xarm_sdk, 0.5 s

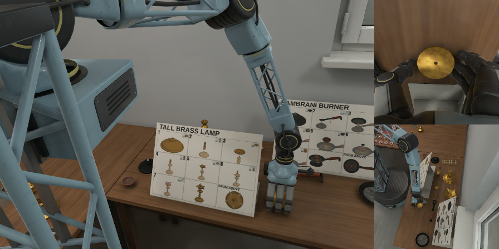R 519 -453 23, -1 0 -100, -99 10 1, 93, tips 0 -61 176, 30 55 178, 0 54 178, -30 55 178. Camera -279 -336 805, 83 23 -50, 22 -97 -7
arm.set_servo_cartesian([519.3, -453.0, 22.5, 179.3, -0.1, -95.9])
arm.set_gripper_position(517)
arm.move_thumb(0.0, -61.5, 175.9)
arm.move_index(30.3, 54.7, 177.8)
arm.move_middle(0.0, 54.4, 177.8)
arm.move_ring(-30.3, 55.0, 177.8)

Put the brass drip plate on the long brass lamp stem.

arm.set_servo_cartesian([518.7, -452.3, 19.3, 179.0, 0.0, -95.9])
arm.set_gripper_position(497)
arm.move_thumb(0.0, -58.8, 175.7)
arm.move_index(30.3, 45.5, 177.8)
arm.move_middle(0.0, 53.8, 178.8)
arm.move_ring(-30.3, 45.9, 177.7)
